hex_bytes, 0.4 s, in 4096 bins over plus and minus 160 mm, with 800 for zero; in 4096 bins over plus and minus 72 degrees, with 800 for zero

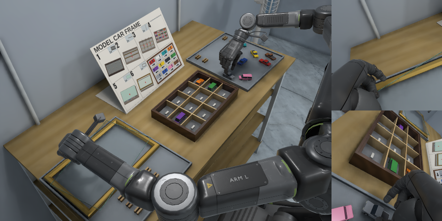R 284 821 1079, 0 100 0, -73 0 -68, 15, tips 15 26 124, 15 68 125, 6 43 74, -10 40 66, -21 39 59. L -280 773 581, 18 95 26, 82 0 -57, 55, tips 15 1 124, 15 -94 125, 6 -44 74, -10 -40 66, -22 -39 60. Base. Camera 868, -1 71 71, 100 1 0

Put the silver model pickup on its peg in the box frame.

7F480285A800800800D858008008008008008008008008008008008008008008008008008008008008006DF800800800800800800800800800800800800800800800800800800
